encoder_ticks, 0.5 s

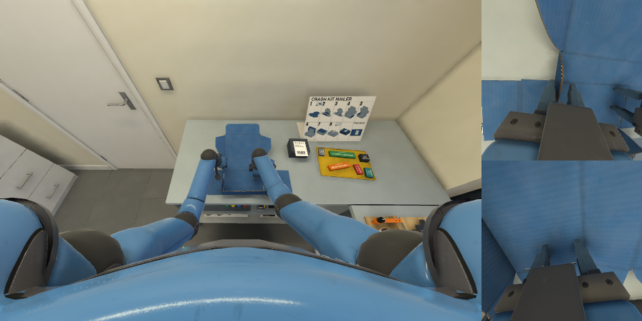R joints -15 24 53 0 -77 -77, 547 -93 15, 0 0 -100, 100 2 0, 50. L joints -9 13 77 8 -69 5, 584 107 72, 34 -18 -92, -8 -98 17, 28. Torso joints 845. Base. Head 0 58. Camera 96 0 907, 53 0 -85, 0 -100 0
1882,2325,2649,2050,1170,1175,50,1946,2199,2920,2137,1263,2103,28,845,0,0,2048,2048,2708

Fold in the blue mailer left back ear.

1883,2333,2616,2053,1188,1175,50,1925,2366,2669,2073,1154,2166,28,845,0,0,2048,2048,2708
